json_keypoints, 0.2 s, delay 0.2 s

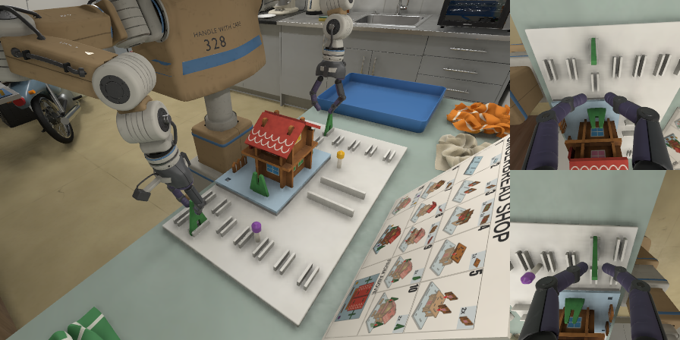R 324 -419 92, 0 17 -98, -100 0 0, 21, tips 0 -19 146, 0 18 146. L 379 115 128, 0 -17 -98, 100 0 1, 26, tips 0 23 144, 0 -20 144. Base. Camera 736 -659 528, -52 60 -61, 78 62 -7
{"right": {"points": [324.1, -439.4, 210.3, 344.0, -418.7, 92.1, 303.3, -418.5, 92.2], "thumb": [0.0, -18.8, 145.9], "index": [0.0, 18.5, 146.5]}, "left": {"points": [378.2, 136.1, 246.5, 401.9, 115.2, 128.5, 355.8, 115.2, 128.2], "thumb": [0.0, 22.6, 144.4], "index": [0.0, -20.1, 144.5]}, "base": [0.0, 0.0, 0.000]}

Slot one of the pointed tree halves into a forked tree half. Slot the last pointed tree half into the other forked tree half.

{"right": {"points": [324.2, -439.5, 210.2, 344.3, -418.8, 91.9, 303.2, -418.6, 92.1], "thumb": [0.0, -19.1, 145.9], "index": [0.0, 18.3, 146.1]}, "left": {"points": [379.1, 179.5, 229.3, 400.7, 159.0, 111.0, 357.5, 159.2, 111.0], "thumb": [0.0, 18.8, 145.0], "index": [0.0, -16.1, 145.4]}, "base": [0.0, 0.1, 0.000]}
